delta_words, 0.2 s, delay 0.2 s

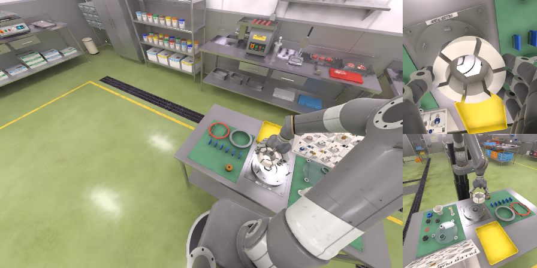R 409 724 386, 0 100 0, -68 0 74, 110, tips 0 -68 176, 30 58 178, 0 65 178, -30 57 178. Base. Camera 910, 0 80 60, 100 0 0

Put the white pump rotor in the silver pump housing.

R right 45 down 33 near 9 cw 2 close 15t500524500i500487500m500488501r500487500 B500500500
